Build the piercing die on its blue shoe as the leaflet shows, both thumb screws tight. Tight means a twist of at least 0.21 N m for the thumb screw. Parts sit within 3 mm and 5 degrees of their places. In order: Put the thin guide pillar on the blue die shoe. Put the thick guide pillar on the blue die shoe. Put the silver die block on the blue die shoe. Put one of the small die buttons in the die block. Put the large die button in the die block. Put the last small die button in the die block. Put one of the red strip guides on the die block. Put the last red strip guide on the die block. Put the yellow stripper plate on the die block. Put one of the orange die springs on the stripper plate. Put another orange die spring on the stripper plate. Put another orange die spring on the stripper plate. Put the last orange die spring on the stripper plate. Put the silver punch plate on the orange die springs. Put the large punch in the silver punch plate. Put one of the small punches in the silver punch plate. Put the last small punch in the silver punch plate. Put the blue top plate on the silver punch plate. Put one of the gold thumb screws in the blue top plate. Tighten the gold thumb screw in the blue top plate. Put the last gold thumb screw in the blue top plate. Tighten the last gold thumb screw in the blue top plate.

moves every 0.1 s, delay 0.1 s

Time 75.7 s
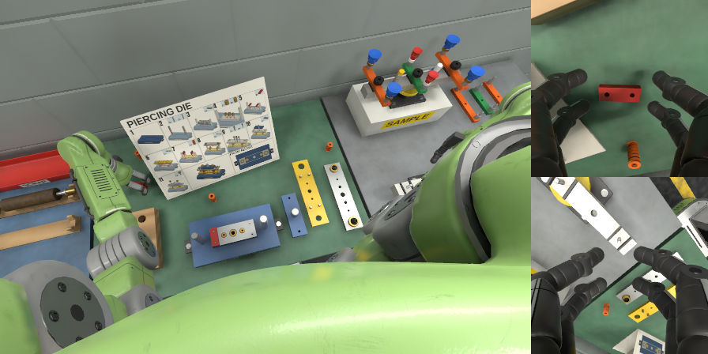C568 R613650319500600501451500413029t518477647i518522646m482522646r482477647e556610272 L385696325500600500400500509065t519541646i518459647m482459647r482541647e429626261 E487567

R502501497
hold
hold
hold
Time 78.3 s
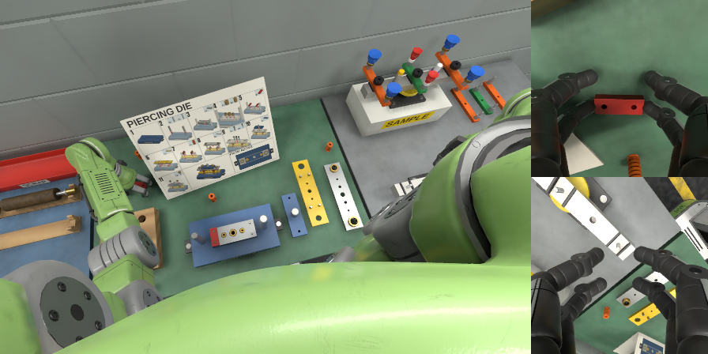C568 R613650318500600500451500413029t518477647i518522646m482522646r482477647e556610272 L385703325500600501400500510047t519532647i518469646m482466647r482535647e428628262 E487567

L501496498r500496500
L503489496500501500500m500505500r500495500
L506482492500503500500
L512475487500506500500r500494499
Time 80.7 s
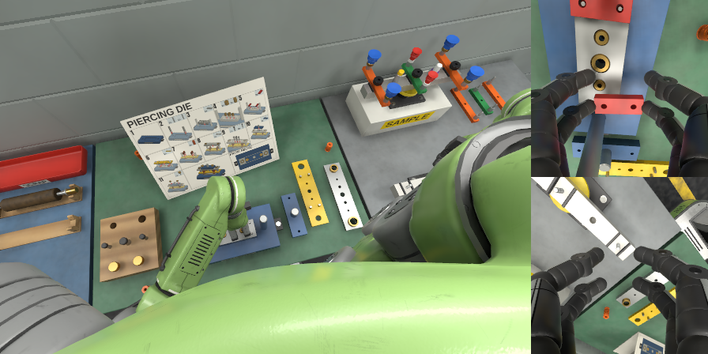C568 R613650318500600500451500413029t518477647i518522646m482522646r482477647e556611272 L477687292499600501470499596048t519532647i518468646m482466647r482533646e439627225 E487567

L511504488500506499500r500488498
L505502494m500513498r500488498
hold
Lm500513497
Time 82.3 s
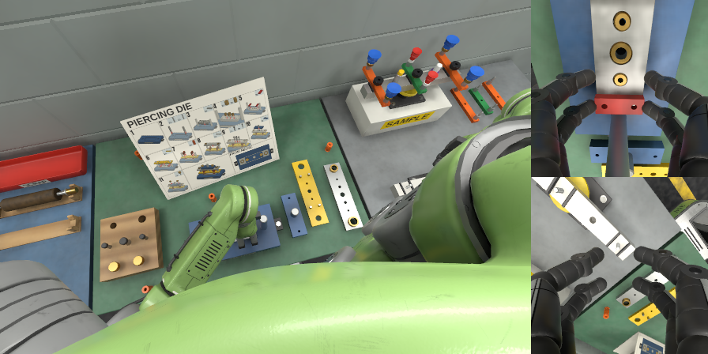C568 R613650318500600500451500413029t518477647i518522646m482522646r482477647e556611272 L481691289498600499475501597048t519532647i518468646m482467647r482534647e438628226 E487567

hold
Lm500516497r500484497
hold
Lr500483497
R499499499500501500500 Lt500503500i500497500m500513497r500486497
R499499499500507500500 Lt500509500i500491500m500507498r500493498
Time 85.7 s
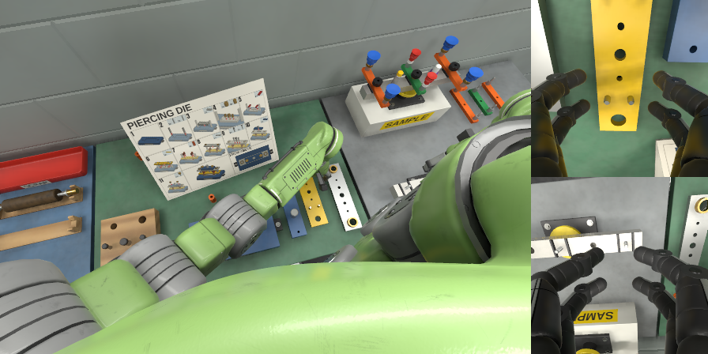C568 R613652318500600500402500481029t518477647i518522646m482522646r482477647e555613271 L532698333500600499403499475066t519541647i518459646m482459647r482541646e481621276 E487567

hold
L499506499
L499513499
L499515499
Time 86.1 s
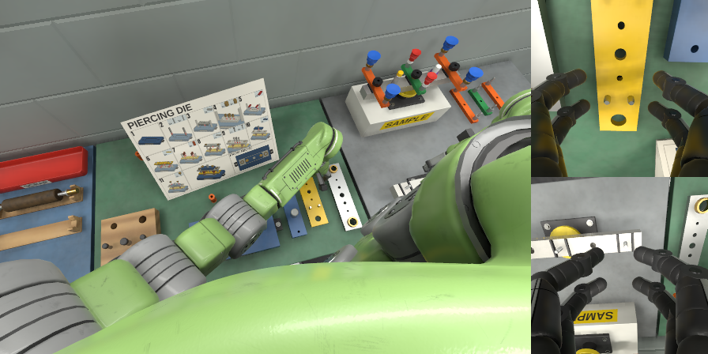C568 R613652318500600500402500481029t518477647i518522646m482522646r482477647e556613272 L532699333500600500403500475066t519541647i518459646m482459647r482541646e481622277 E487567

L499512499t500497500i500503500m500503500r500497501
R499499499 L499509499t500492500i500508500m500508500r500495501
L499507498t500495500i500510500m500505500r500495500
Lt500495500i500505500m500505500r500495500
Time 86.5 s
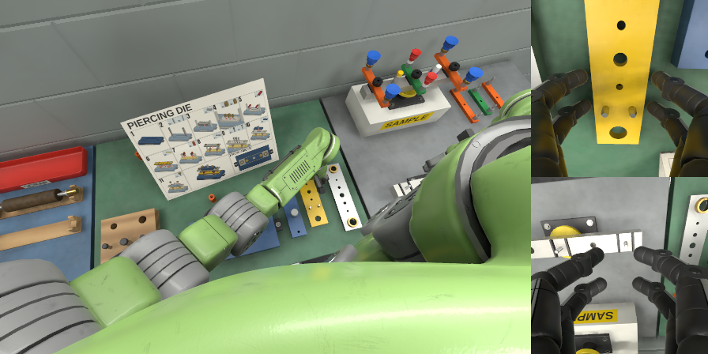C568 R613652318500600500402500481029t518477647i518522646m482522646r482477647e556613272 L532704333500600500403500475057t519537647i518463646m482463647r482538647e482621277 E487567

L498503498t499500500i500501500m500505500r500495500
Lm500505500r500495500
Lm500505500r500495500
Lt500496499i500506499m500506499r500494499
Lt501485497i500519496m500519496r500480496
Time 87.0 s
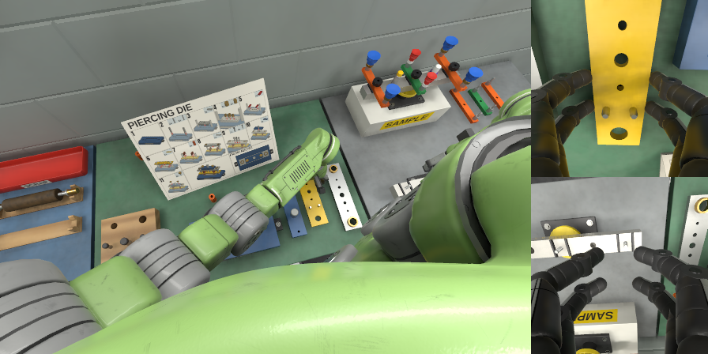C568 R613652318500600500402500481029t518477647i518522646m482522646r482477647e556613272 L532704333500600500403500475055t518536646i518466646m482466646r482536646e482621278 E487567

Lt501476494i500532491m500531491r500468491
Lt500474492i500535488m500535488r500464488
hold
Lt500475493r500465489
L500500497i500534489m500534489r500466490
L501498495t500476494
L503497493
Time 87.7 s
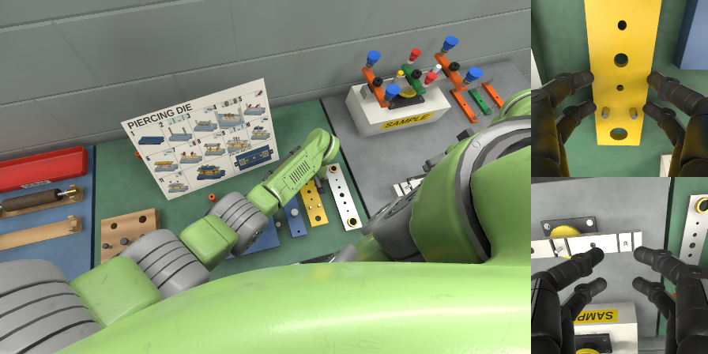C568 R613652318500600500402500481029t518477647i518522646m482522646r482477647e556613272 L532704333500600500403500476052t518534646i518467646m482467646r482534646e482622277 E487567

R499499498 L505497492
L505498492t500477494i500532490m500532490r500467490
L504500493t500482496i500525494m500525494r500475494
Lt500494499i500509499m500509499r500491499
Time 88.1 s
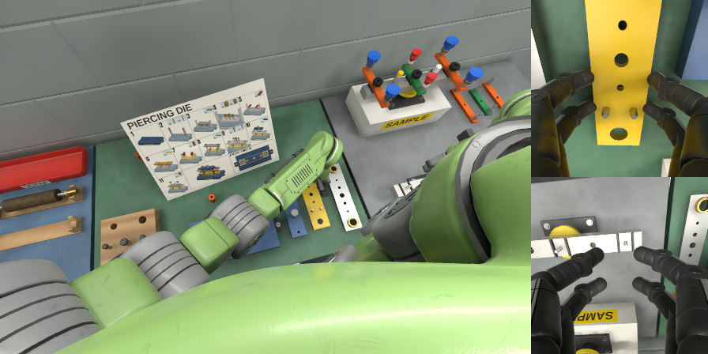C568 R613652318500600500402500481029t518477647i518522646m482522646r482477647e556613272 L534704330500600500403500475052t518535646i518467646m482467646r482535646e483622276 E487567

Lt500501500i500499500m500499500r500501500
Lt500501500i500499500m500499500r500501500
Lt500501500i500498500m500498500r500501500
Lt500502500i500498500m500498500r500502500
Lt500505500i500494500m500494500r500505500
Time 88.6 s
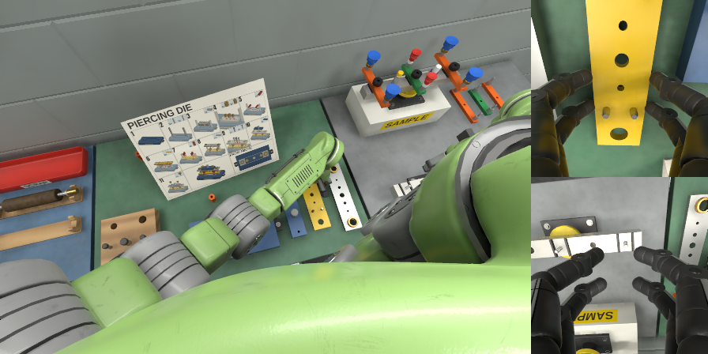C568 R613652318500600500402500481029t518477647i518522646m482522646r482477647e556613272 L534704330500600500403500475057t518538647i518464646m482465646r482537646e483622276 E487567

Li500493500m500493500r500505500
Li500493500m500492500r500505500
Li500494500m500494500r500504500
Lt501500500
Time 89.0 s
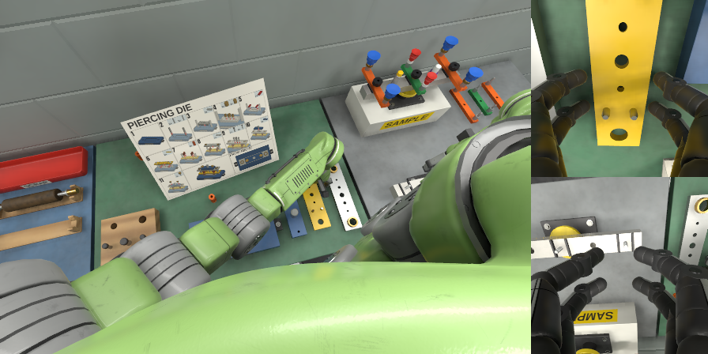C568 R613652318500600500402500481029t518477647i518522646m482522646r482477647e556613272 L534704330500600500403500475068t518542647i518458646m482458646r482542646e483622276 E487567

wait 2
Li500499501m500499501r500501501
Li500500501
Li500501501m500500501
L499499499
L500490497i500501500m500501500r500499500
L500480494i500502500
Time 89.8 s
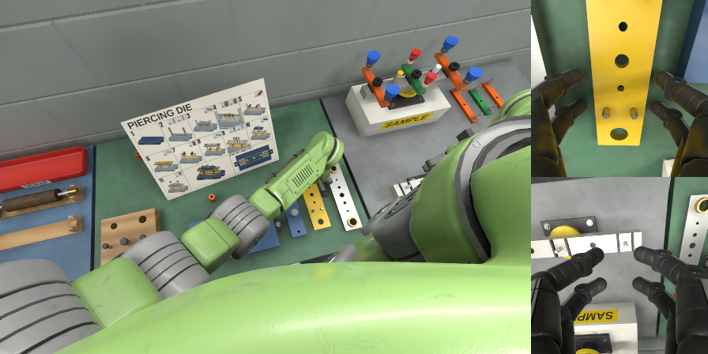C568 R613652318500600500402500481029t518477647i518522646m482522646r482477647e556613272 L534704330500600500403500475070t519542647i518456647m482456647r482544647e482622275 E487567

L502479489m500502500
L503485483
L504494481
L504501482
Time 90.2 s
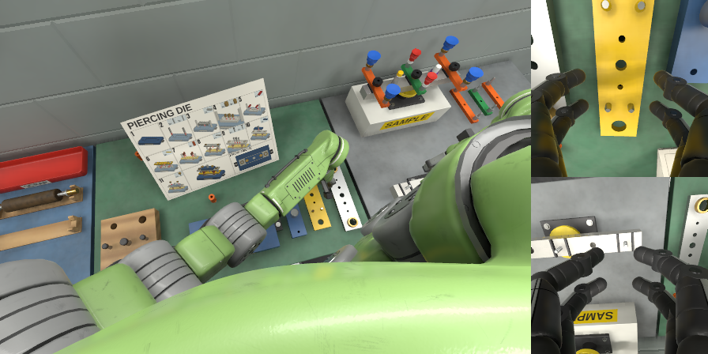C568 R613652318500600500402500481029t518477647i518522646m482522646r482477647e556613272 L536697325500600500403500476068t519542647i518458647m482458647r482543647e481624271 E487567

L502502489
L500500496
hold
hold
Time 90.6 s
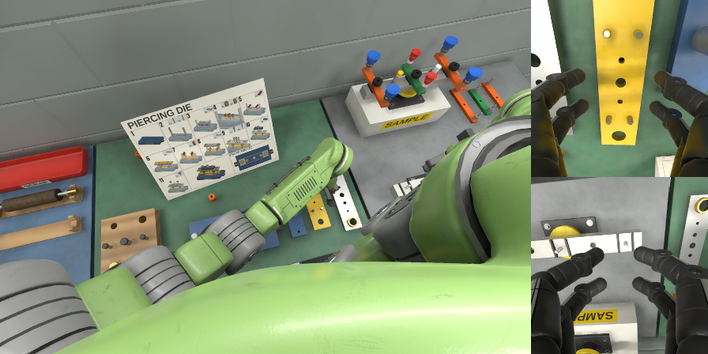C568 R613652318500600500402500481029t518477647i518522646m482522646r482477647e556613272 L537697321500600500403500476068t519542647i518458647m482458647r482543647e480625269 E487567

hold
hold
hold
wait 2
R502499501500506500500 L498506499
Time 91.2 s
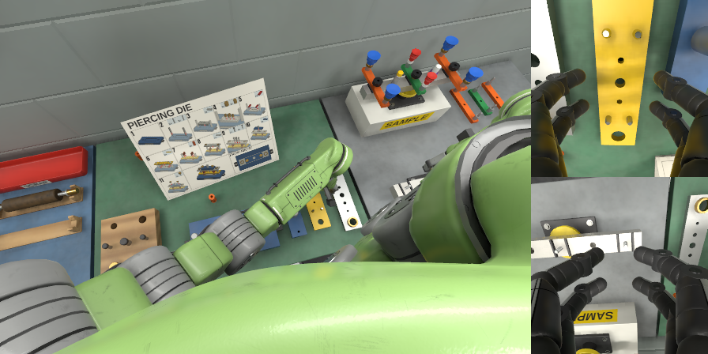C568 R613652318500600500402500481029t518477647i518522646m482522646r482477647e556613272 L537697321500600500403500475068t519542647i518458647m482458647r482543647e480625269 E487567

R505499503500512500500 L498513498
R507500506500517500500e509499507 L498515499
R510499508501522500500e510497508 L500513499t500497500i500502500m500502500r500497500
R512499509501526500500e511495509 L499511499t500492500i500508500m500508500r500492500
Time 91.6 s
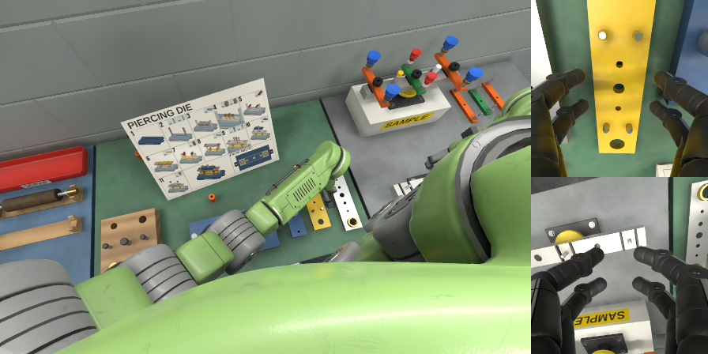C568 R615652321500600500400500501029t518477647i518522646m482522646r482477647e559612275 L536702321500600500403500476068t519542647i518458647m482458647r482543647e481626270 E487567

R512498509500527500500e512495510 L499506499t500488500i500512500m500512500r500488500
R511499508500524499500e511496509 Lt500488500i500512500m500512500r500488500
R509499507501520499500e509497507 Lt500496499i500505499m500505499r500494499
R506499505501515500500 Lt500488497i500517496m500518496r500482496
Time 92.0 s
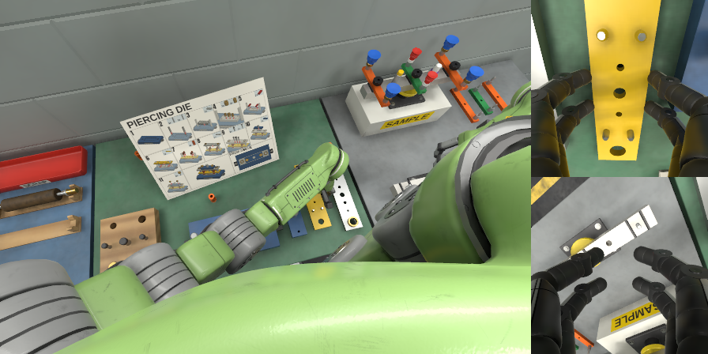C568 R621651325500600500407500537029t518477647i518522646m482522646r482477647e564610279 L536703322500600500403500476054t519535647i518464647m482464647r482535647e481626270 E487567

R504500503500511500500 Lt499478493i500531490m500531490r500469490
R502500501 Lt499476492i500534488m500535488r500466488
Li500533489
Lr500467489
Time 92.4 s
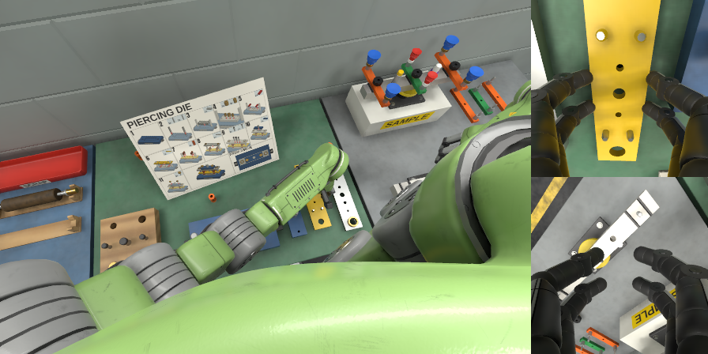C568 R622651326500600500413500549029t518477647i518522646m482522646r482477647e565610279 L536704322500600500403500475052t518533646i518466646m482466646r482533646e481626270 E487567

Lm500533489
Lt500477493
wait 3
L498499498
L498495498
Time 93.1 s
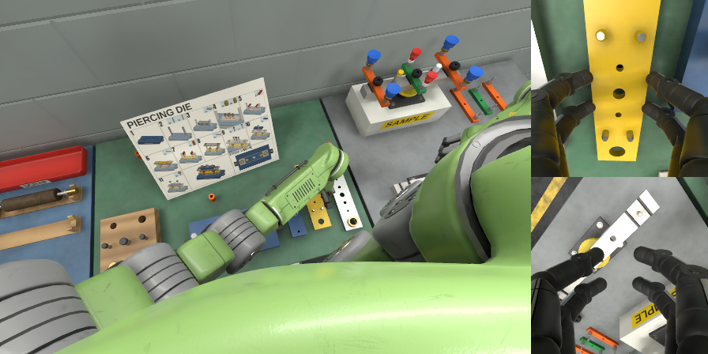C568 R622651326500600500413500549029t518477647i518522646m482522646r482477647e565610279 L536704322500600500403500475052t518533646i518466646m482466646r482533646e481626270 E487567

L497487497500501500500
L497478495501503500500
L494468492501506500500
L490464488500509500500
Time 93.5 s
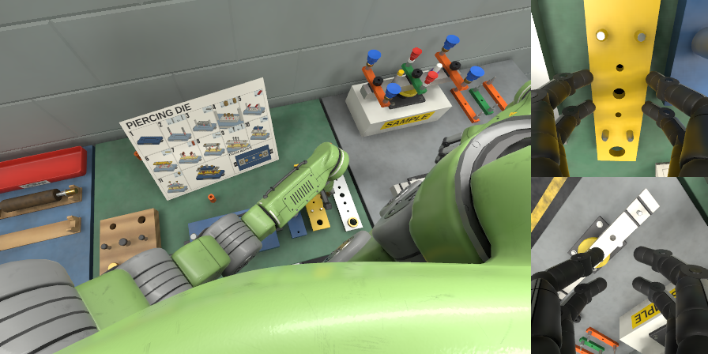C568 R622651326500600500413500549029t518477647i518522646m482522646r482477647e564610278 L534697319500600501402500480052t518533646i518466646m482466646r482533646e477627266 E487567

L485459484500513500500
L481459482500516500500
R499499499 L478463481500517500500
L476467482500518500500
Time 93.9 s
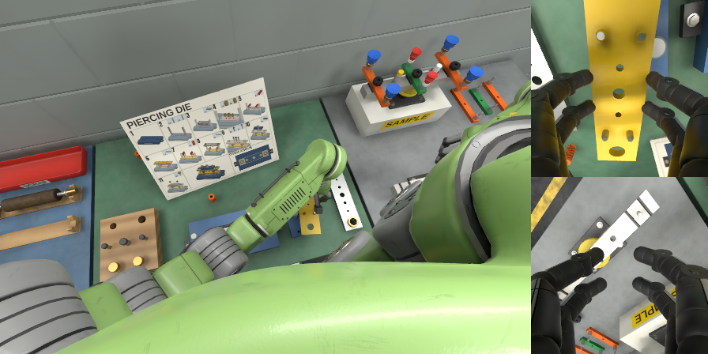C568 R622651326500600500413500549029t518477647i518522646m482522646r482477647e565610279 L526682312501600501400501502052t518533646i518466646m482466646r482533646e470629259 E487567

L475468482499519501500
L474468483499519501500
L474470485500518501500
L474474486500518501500
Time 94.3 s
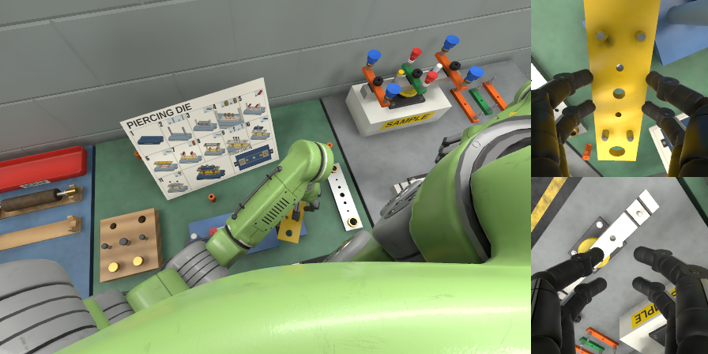C568 R622651326500600500413500549029t518477647i518522646m482522646r482477647e565610279 L516671305500600500404500529052t518533646i518466646m482466646r482533646e462627252 E487567

L473481486500519500500
L472488487500519500500
L471493488500518501500
L472496488500518501500
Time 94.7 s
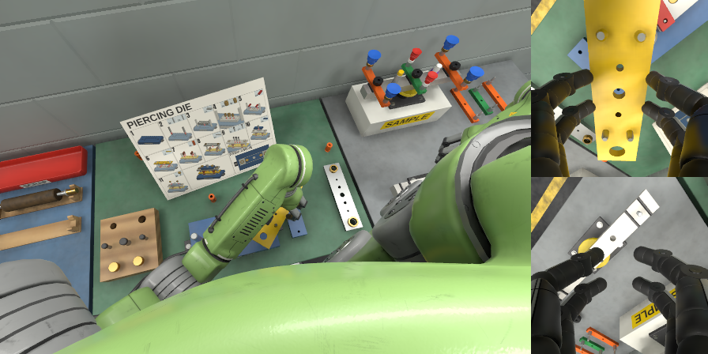C568 R622651326500600500413500549029t518477647i518522646m482522646r482477647e565610279 L504666300501600500416500554052t518533646i518466646m482466646r482533646e453625245 E487567

L471497488500519501500
L471497488500519500500
L471496488500518500500
L471496488500518501500
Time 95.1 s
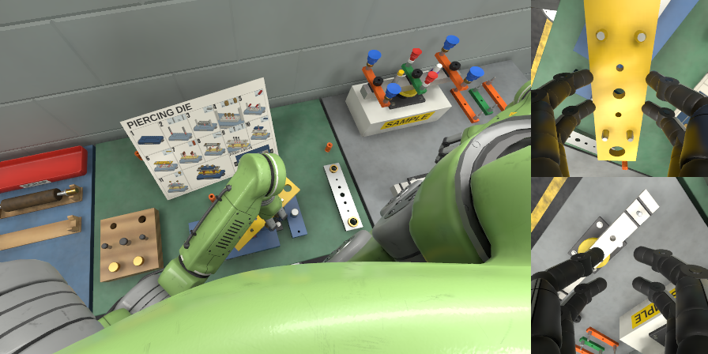C568 R622651326500600500413500549029t518477647i518522646m482522646r482477647e565610279 L492666295501600500433501575052t518533646i518466646m482466646r482533646e445623236 E487567

L471497488500518501500
L472497488500518500500
L472497488500518500500
L474497488500517501500
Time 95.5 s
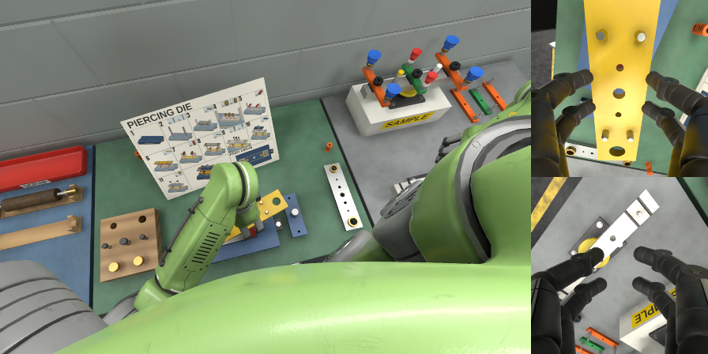C568 R623651326500600500413500549029t518477647i518522646m482522646r482477647e565610280 L480666290501600500456501590052t518533646i518466646m482466646r482533646e439621226 E487567

L477499489500515501500
L482500490500512500500
L487501493500508501500
L492501495500505501500
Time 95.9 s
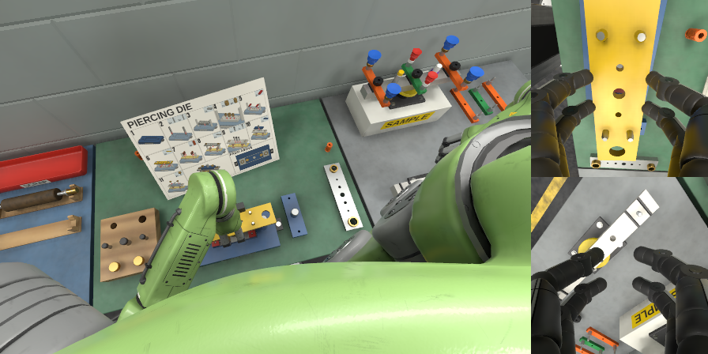C568 R623651326500600500413500549029t518477647i518522646m482522646r482477647e565610280 L472667287501600500473501596052t518533646i518466646m482466646r482533646e437619220 E487567

L496499497i499533489m499534489r499467489
Li499533490m499534489r499467489
L499497499i499533490m499534489r499467489
Li499533489m499533489r499467489
Li499533489m499534489r499468489e500505500
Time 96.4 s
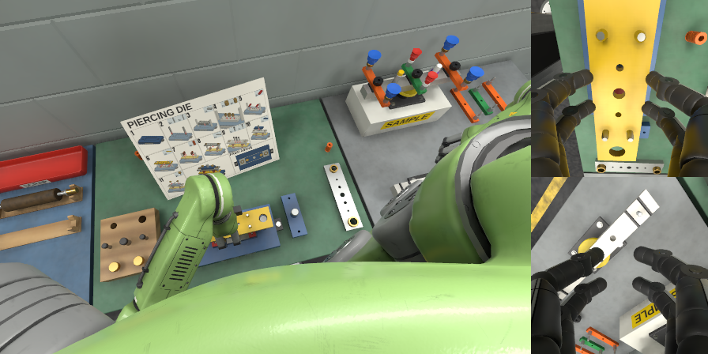C568 R623651326500600500413500549029t518477647i518522646m482522646r482477647e565610280 L471668286500600500475500597052t518533646i518466646m482466646r482533646e436619219 E487567

L500498499i499533489m499534489r499468489
L500500499i499533489m499534489r499467489e500505501
L500501499i499533489m499534489r499467489
L499501499i499533489m499534489r499467489
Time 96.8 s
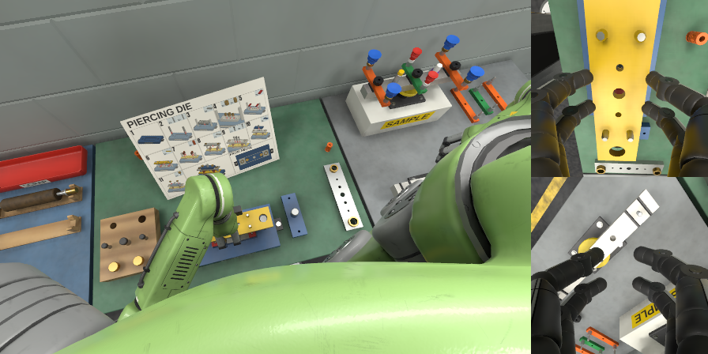C568 R623650326500600500413500549029t518477647i518522646m482522646r482477647e565609280 L471668286500600500475500597052t518533646i518466646m482466646r482533646e437620219 E487567

L499500499i498533489m498534489r498468489
L499501499i498533489m498534489r498468489
L500501499t501477493i498533489m498534489r498468489
L500501499i498533489m498533489r498468489
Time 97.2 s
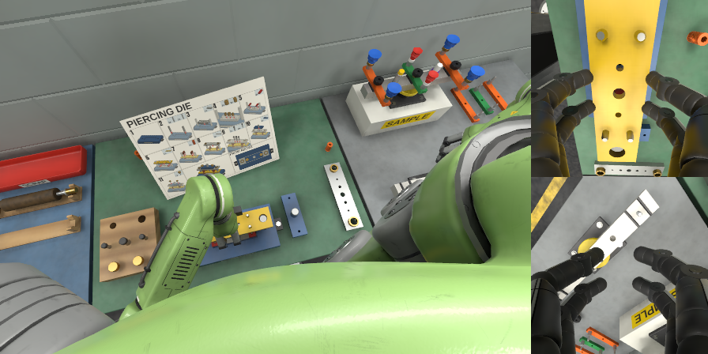C568 R623650326500600500413500549029t518477647i518522646m482522646r482477647e565609280 L471670286500600500475500597052t519533646i518466646m482466646r482533646e437621219 E487567

Li498533489m498533489r498467489
Li498533489m498533489r498467489
Li498533489m498533489r498467489
Li498533489m498533489r498467489
R498499500 L499498498i498533489m498533489r498467489
R490499504 L499502499i498533489m498533489r498467489
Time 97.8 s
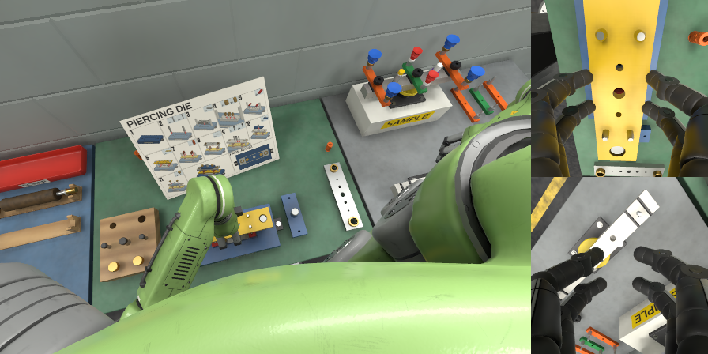C568 R622650327500600500413500549029t518477647i518522646m482522646r482477647e565609280 L471671286500600500475500597052t519533646i518466646m482466646r482533646e437621219 E487567

R479499509 L499508499i498533489m498533489r498467489
R467499515e484499498 L499514499i498533489m498533489r498467489
R458499519501499500500e480498497 L499518499i498533489m499533489r499467489e500502499
R452499520 L499519498i499533489m499533489r499467489
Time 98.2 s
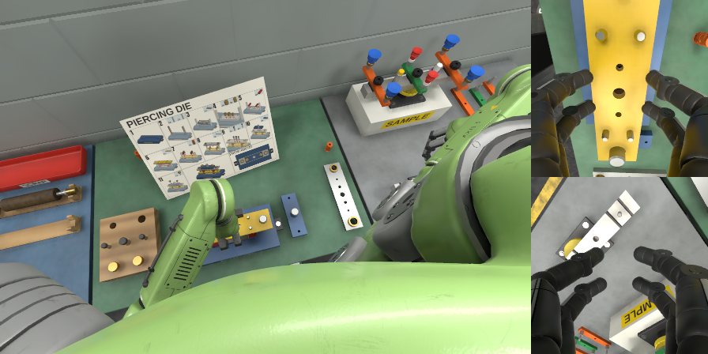C568 R610651333500600500412500548029t518477647i518522646m482522646r482477647e559610279 L471678286500600499475501597052t519533646i518466646m482466646r482533646e436623218 E487567

R449499519500499500500 L499519498i499533489m499534489r499467489
R448500519500498501500 L499519499i499533489m499533489r499467489
R449501520 L499518499i499533489m499533489r499467489
R451504521500499501500 L500512498i499533489m499533489r499467489
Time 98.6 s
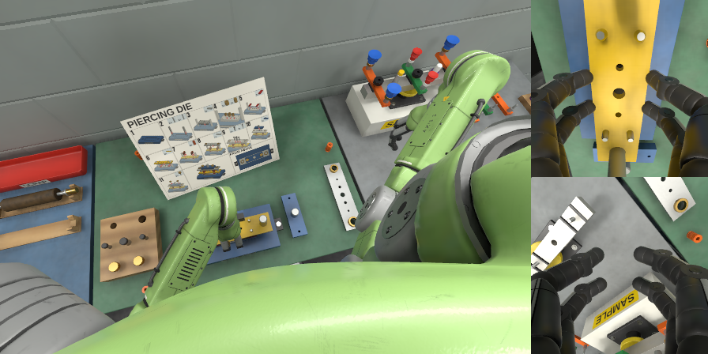C568 R588651342501600500412501547029t518477647i518522646m482522646r482477647e552612278 L471688286500600499475501597052t519533646i518466646m482466646r482533646e436626218 E487567

R454509522 L500507498t500482495i499525493m499526493r499475493
R460519522501499501500e493511507 L499502499t500494499i500509499m500509499r500491499
R466530522 Lt500501500i500499500m500499500r500501500
R472538523501499501500 Lt500501500i500499500m500499500r500501500
